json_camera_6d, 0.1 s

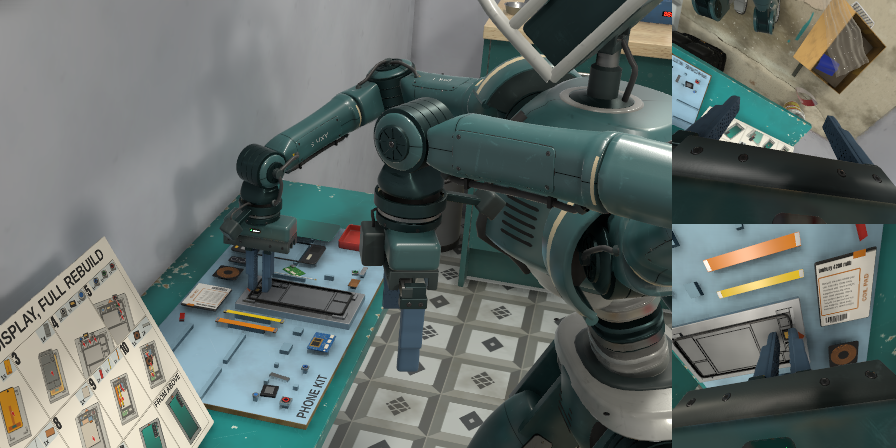R -127 98 1654, -4 90 43, -96 -16 23, 13. L 65 105 1016, -4 90 43, 7 43 -90, 110. Base. Camera 1625, 4 -90 -43
{"right": {"position": [-0.127, 0.098, 1.654], "rotation": [-0.278, 0.399, -0.874, -0.960, -0.156, 0.235], "gripper": 0.013}, "left": {"position": [0.065, 0.105, 1.016], "rotation": [0.997, 0.006, 0.083, 0.072, 0.430, -0.900], "gripper": 0.110}, "base": [0.000, 0.000, 0.000]}

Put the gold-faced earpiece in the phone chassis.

{"right": {"position": [-0.127, 0.098, 1.654], "rotation": [-0.280, 0.399, -0.873, -0.959, -0.155, 0.236], "gripper": 0.000}, "left": {"position": [0.065, 0.105, 1.016], "rotation": [0.997, 0.006, 0.083, 0.072, 0.430, -0.900], "gripper": 0.110}, "base": [0.000, 0.000, 0.000]}
